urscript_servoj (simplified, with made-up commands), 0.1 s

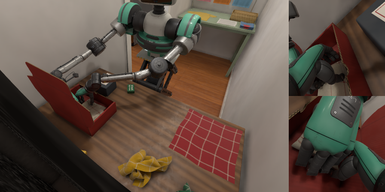R joints 63 22 -39 44 78 -74 -83, 642 -194 29, 15 -3 -99, 14 99 0, 50, tips 15 14 124, 21 79 126, 4 79 125, -13 80 121, -28 81 109. L joints 69 -9 -70 45 71 -52 -40, 555 -190 30, 14 2 -99, -15 99 0, 50, tips 15 -14 124, 21 -80 126, 4 -79 125, -13 -80 121, -28 -82 109. Torso joints 260. Base. Camera 910 405 694, -63 -34 -70, -51 86 4
right: servoj([1.1003, 0.3902, -0.6740, 0.7642, 1.3581, -1.2939, -1.4402])
right: rq_move(122)
right: set_thumb([0.015, 0.014, 0.124])
right: set_index([0.021, 0.079, 0.126])
right: set_middle([0.004, 0.079, 0.125])
right: set_ring([-0.013, 0.080, 0.121])
right: set_little([-0.028, 0.081, 0.109])
left: servoj([1.2119, -0.1604, -1.2280, 0.7781, 1.2379, -0.9019, -0.7014])
left: rq_move(122)
left: set_thumb([0.015, -0.014, 0.124])
left: set_index([0.021, -0.080, 0.126])
left: set_middle([0.004, -0.079, 0.125])
left: set_ring([-0.013, -0.080, 0.121])
left: set_little([-0.028, -0.082, 0.109])
set_torso([0.260])
set_base([0.000, 0.000, 0.0000])

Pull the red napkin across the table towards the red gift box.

right: servoj([1.1003, 0.3974, -0.6729, 0.7826, 1.3576, -1.3014, -1.4271])
right: set_thumb([0.015, 0.015, 0.124])
left: servoj([1.2169, -0.1536, -1.2273, 0.7953, 1.2349, -0.9105, -0.6885])
left: set_little([-0.027, -0.081, 0.109])
set_base([0.000, 0.000, 0.0001])
